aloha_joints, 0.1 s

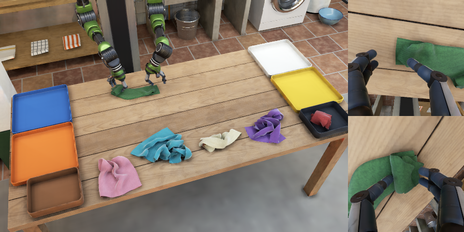R joints -11 2 87 14 -63 150, 482 -128 41, -16 -12 -98, -77 -60 20, 50, tips 0 -34 146, 12 32 147, -12 33 147. L joints -8 14 74 40 -82 96, 544 82 67, 0 0 -100, 3 -100 0, 57, tips 0 10 146, 12 -64 147, -12 -64 147. Torso joints 756. Base. Camera 1978 -249 1393, -64 20 -74, 31 95 0
[-0.147, 0.236, 1.295, 0.692, -1.425, 1.684, 0.45, 0.000, 0.010, 0.146, 0.012, -0.064, 0.147, -0.012, -0.064, 0.147, -0.200, 0.026, 1.511, 0.241, -1.095, 2.621, 0.39, 0.000, -0.034, 0.146, 0.012, 0.032, 0.147, -0.012, 0.033, 0.147, 0.756, 0.000, 0.000, 0.000]

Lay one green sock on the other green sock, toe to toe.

[-0.147, 0.237, 1.294, 0.692, -1.424, 1.684, 0.46, 0.000, 0.011, 0.146, 0.012, -0.064, 0.146, -0.012, -0.064, 0.147, -0.135, -0.090, 1.623, 0.385, -0.971, 2.491, 0.40, 0.000, -0.035, 0.145, 0.012, 0.033, 0.146, -0.012, 0.034, 0.146, 0.756, 0.000, 0.000, 0.000]
